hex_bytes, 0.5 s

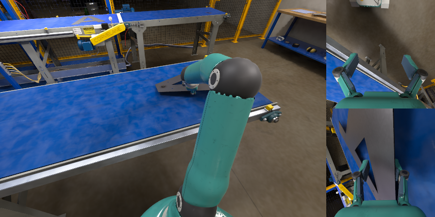R 172 466 634, 29 72 63, -8 68 -73, 52. L -397 353 -39, 0 100 0, -47 0 -88, 96. Head -62 45. Camera 510, 0 71 71, 100 0 0

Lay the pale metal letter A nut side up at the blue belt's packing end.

80F97B6BD79A7A787574B800800800800800800000800800
